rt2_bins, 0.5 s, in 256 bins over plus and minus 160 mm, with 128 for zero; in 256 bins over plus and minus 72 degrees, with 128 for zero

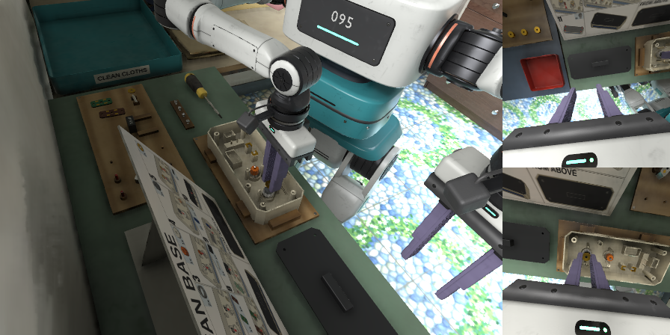R 380 58 59, 0 0 -100, -33 -94 0, 19. L 438 360 189, 0 0 -100, -33 -94 0, 50. Base. Camera 765 289 583, -54 -40 -74, -67 74 9

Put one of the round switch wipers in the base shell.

0 127 128 124 128 128 128 254 128 128 128 128 128 128 156 128 128 128
